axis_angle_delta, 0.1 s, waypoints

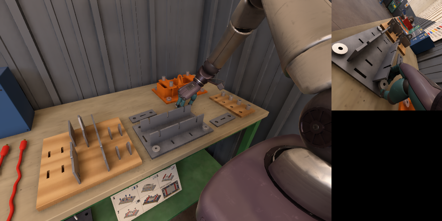R 568 -134 14, 21 0 -98, -1 100 0, 21, tips 15 28 124, 23 66 125, 6 62 125, -10 43 55, -22 42 51. Base. Camera 60 273 434, 71 -42 -56, -50 -87 1

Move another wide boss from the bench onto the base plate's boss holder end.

position: -0.5 0.0 -0.2; rotation: -0.01 1.00 -0.01 1.2; gripper: 0.7; thumb: 0.1 1.2 -0.4; index: -0.1 -0.8 -0.2; middle: 0.0 -0.4 -0.2; ring: 0.0 0.0 0.0; little: 0.1 -0.1 0.1
base: 0.0 0.0 0.0
